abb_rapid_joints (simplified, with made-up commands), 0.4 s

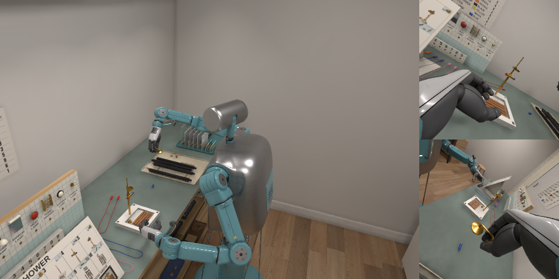R joints 91 30 -63 76 103 -84 -45, 558 -115 234, 0 0 -100, 0 100 0, 1, tips 15 37 124, 21 52 124, 4 55 126. L joints -29 15 38 126 101 -53 11, 348 303 111, 36 -89 -26, -93 -38 0, 31, tips 15 -23 125, 21 -70 125, 4 -70 125. Torso joints 251. Base. Camera -225 1265 1125, 28 -85 -46, -94 -34 6
T_ROB_R: MoveAbsJ [91.2,30.4,-62.6,75.7,103.2,-84.1,-45.4], v10, fine, tool0;
T_ROB_R: g_MoveTo 1.4;
T_ROB_R: Set_thumb [15.4,36.6,123.9];
T_ROB_R: Set_index [20.5,51.6,124.4];
T_ROB_R: Set_middle [4.1,54.5,125.9];
T_ROB_L: MoveAbsJ [-28.5,14.5,37.8,126.3,100.8,-53.2,11.4], v10, fine, tool0;
T_ROB_L: g_MoveTo 31.2;
T_ROB_L: Set_thumb [15.4,-23.3,124.7];
T_ROB_L: Set_index [20.9,-69.5,125.1];
T_ROB_L: Set_middle [4.3,-69.5,125.2];
Set_torso [251.2];
Set_base [0.0,0.0,0.0];

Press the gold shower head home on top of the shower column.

T_ROB_R: MoveAbsJ [91.2,30.5,-62.5,75.6,103.3,-84.1,-45.6], v300, fine, tool0;
T_ROB_R: g_MoveTo 0.0;
T_ROB_R: Set_thumb [12.4,41.6,122.9];
T_ROB_R: Set_index [21.5,51.6,124.4];
T_ROB_R: Set_middle [4.1,48.5,122.9];
T_ROB_L: MoveAbsJ [-28.5,14.5,37.7,126.5,100.5,-53.0,11.6], v300, fine, tool0;
T_ROB_L: g_MoveTo 31.1;
T_ROB_L: Set_thumb [15.6,-23.3,124.7];
T_ROB_L: Set_index [20.9,-69.8,125.2];
T_ROB_L: Set_middle [4.3,-69.3,124.8];
Set_base [-8.9,108.5,-0.3];
